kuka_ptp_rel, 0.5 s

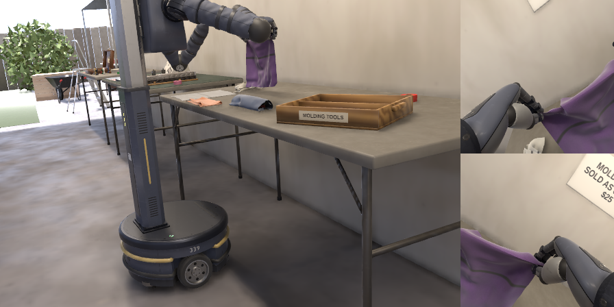R joints 58 44 -63 132 12 -82 74, 542 -111 1080, 48 12 -87, 87 1 49, 0, tips 15 44 123, 21 57 126, 4 54 124, -12 50 122, -28 52 109. L joints 32 24 -33 132 2 -88 44, 539 112 1082, 49 -11 -86, -87 -1 -49, 0, tips 13 -39 125, 20 -53 126, 4 -51 126, -12 -47 122, -28 -49 109. Torso joints 736. Base. Camera -622 -1959 1086, 43 87 -25, 89 -46 -8

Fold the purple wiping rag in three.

R: PTP_REL {A1 -0.84, A2 3.29, A3 -0.63, A4 5.44, A5 2.14, A6 -3.22, A7 1.89}
L: PTP_REL {A1 -2.07, A2 -0.46, A3 -1.55, A4 4.59, A5 -1.27, A6 -5.91, A7 0.59}
